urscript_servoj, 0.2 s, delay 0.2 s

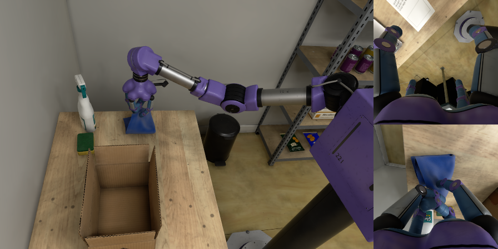R joints 54 28 55 75 -141 -14, 703 -537 97, 5 5 -100, 60 79 7, 0, tips 0 20 147, 15 0 180, 0 -24 108, -14 0 180. L joints -1 137 118 -70 81 -93, 444 405 299, 0 0 -100, 0 -100 0, 195, tips 0 110 179, 110 0 179, 0 -110 179, -110 0 179. Camera 781 300 940, -24 -64 -73, -97 21 13
servoj([0.9416, 0.4834, 0.9586, 1.3143, -2.4544, -0.2387]) # right
rq_move(255) # right
set_thumb([0.000, 0.020, 0.147]) # right
set_index([0.015, 0.000, 0.180]) # right
set_middle([0.000, -0.024, 0.108]) # right
set_ring([-0.014, 0.000, 0.180]) # right
servoj([-0.0249, 2.3916, 2.0549, -1.2247, 1.4197, -1.6295]) # left
rq_move(0) # left
set_thumb([0.000, 0.110, 0.179]) # left
set_index([0.110, 0.000, 0.179]) # left
set_middle([0.000, -0.110, 0.179]) # left
set_ring([-0.110, 0.000, 0.179]) # left

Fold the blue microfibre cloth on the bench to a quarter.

servoj([1.0190, 0.4968, 1.0449, 1.6011, -2.7092, 0.1076]) # right
set_thumb([0.000, 0.028, 0.137]) # right
set_index([0.006, 0.000, 0.176]) # right
set_middle([0.000, -0.026, 0.113]) # right
set_ring([-0.006, 0.000, 0.176]) # right
servoj([-0.0260, 2.3939, 2.0548, -1.2234, 1.4183, -1.6295]) # left
